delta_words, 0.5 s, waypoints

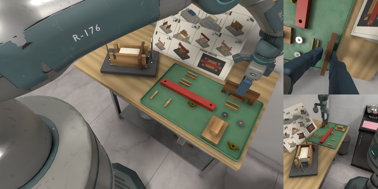R 373 544 431, 0 100 0, 62 0 79, 24. Camera 1412, -4 80 60, 100 5 0

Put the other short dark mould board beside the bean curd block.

R left 2 up 1 tipaway 0 close 7
